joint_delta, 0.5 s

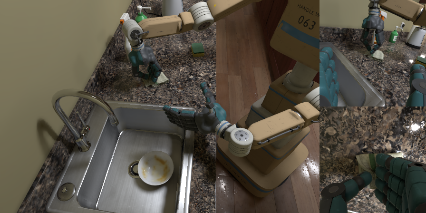R joints 47 37 48 -149 108 6, 593 -483 920, -14 3 -99, -95 27 14, 6, tips 0 -15 178, 43 17 183, 14 17 183, -14 17 183, -43 17 183. L joints 40 -5 52 83 -76 14, 593 -167 991, 0 -99 -11, -97 -2 23, 156, tips 0 97 180, 43 -93 183, 14 -93 183, -14 -93 183, -43 -93 183. Torso joints 569. Camera 974 258 1650, -32 -56 -77, -81 58 -8

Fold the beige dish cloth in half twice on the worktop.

R446525629546513536532t500481502i500515501m500515501r500515501l500515501 L500500499500500500500
